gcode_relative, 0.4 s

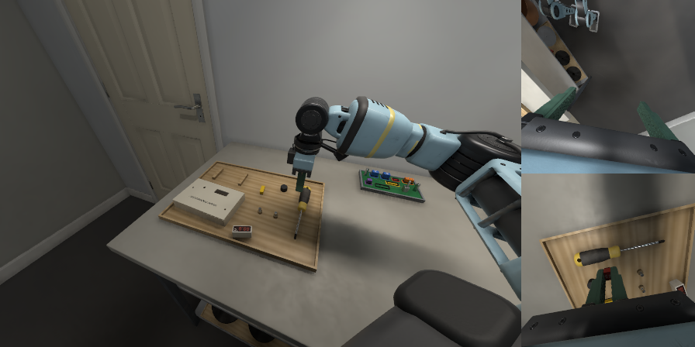R 523 -312 88, 0 1 -100, -72 69 1, 11. L 362 354 208, 0 0 -100, 0 100 0, 110. Base. Head -25 36. Camera 211 -36 422, 73 -34 -59, -42 -91 0

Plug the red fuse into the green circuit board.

T1 G91 G1 X-14.8 Y-106.5 Z2.3 A0.1 B0.0 C-0.5 S0.0
